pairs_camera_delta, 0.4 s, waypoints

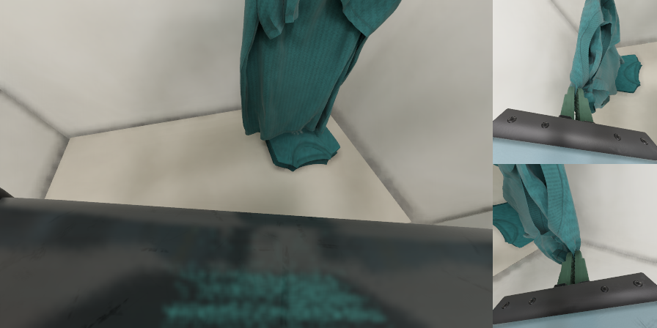R 263 -417 200, 1 -15 99, -12 -98 -14, 4. L 52 -388 180, 31 -17 94, 12 98 14, 5. Base. Camera 1373, 0 -53 -85

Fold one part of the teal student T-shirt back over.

R: position x=-48 y=+21 z=-13 rotation rx=-0.3 ry=-3.3 rz=+2.7 grip=-4 | L: position x=-49 y=+8 z=-6 rotation rx=+0.0 ry=-0.9 rz=+2.9 grip=-5 | base forward=+0 left=+0 turn_left=+0.0
